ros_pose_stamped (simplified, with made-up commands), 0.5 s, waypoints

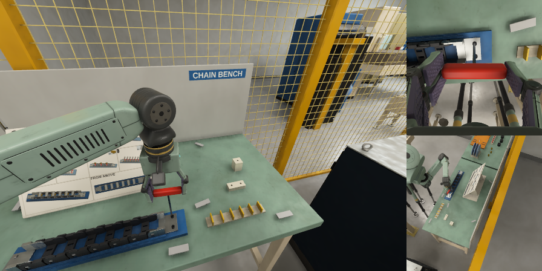R 533 -31 151, 1 1 -100, -19 -98 -1, 79. Base. Head -20 31. Camera 240 -31 502, 80 -29 -52, -34 -94 0
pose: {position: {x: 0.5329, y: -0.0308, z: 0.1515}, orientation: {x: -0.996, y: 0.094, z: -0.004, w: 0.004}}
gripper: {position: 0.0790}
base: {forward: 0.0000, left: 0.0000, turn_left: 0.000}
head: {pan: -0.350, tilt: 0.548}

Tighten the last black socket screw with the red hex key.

pose: {position: {x: 0.5336, y: -0.0313, z: 0.1513}, orientation: {x: -0.897, y: -0.443, z: -0.003, w: 0.000}}
gripper: {position: 0.0697}
base: {forward: 0.0000, left: -0.0001, turn_left: 0.000}
